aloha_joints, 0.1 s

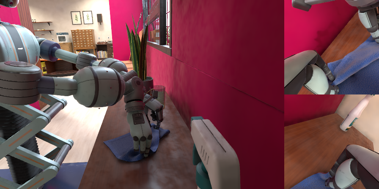R joints 77 37 -90 73 -129 95 -60, 635 -342 616, 1 4 -100, 15 -99 -4, 0, tips 15 36 125, 16 52 126, 7 45 63, -10 43 56. L joints 74 -14 -84 36 54 -46 29, 679 -172 621, 4 -2 -100, -87 49 -5, 6, tips 15 -32 125, 15 -63 126, 6 -43 74, -10 -40 66. Torso joints 163. Camera 616 -838 974, 3 95 -31, 100 -5 -4
[1.291, -0.240, -1.471, 0.632, 0.947, -0.808, 0.510, 0.07, 0.015, -0.032, 0.125, 0.015, -0.063, 0.126, 0.006, -0.043, 0.074, -0.010, -0.040, 0.066, 1.340, 0.637, -1.576, 1.266, -2.252, 1.664, -1.042, 0.00, 0.015, 0.036, 0.125, 0.016, 0.052, 0.126, 0.007, 0.045, 0.063, -0.010, 0.043, 0.056, 0.163]

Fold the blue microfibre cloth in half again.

[1.290, -0.259, -1.466, 0.593, 0.958, -0.800, 0.487, 0.00, 0.015, -0.037, 0.125, 0.016, -0.056, 0.126, 0.006, -0.044, 0.075, -0.011, -0.040, 0.066, 1.337, 0.635, -1.579, 1.260, -2.254, 1.662, -1.043, 0.00, 0.017, 0.057, 0.117, 0.020, 0.033, 0.118, 0.007, 0.045, 0.062, -0.010, 0.043, 0.056, 0.163]
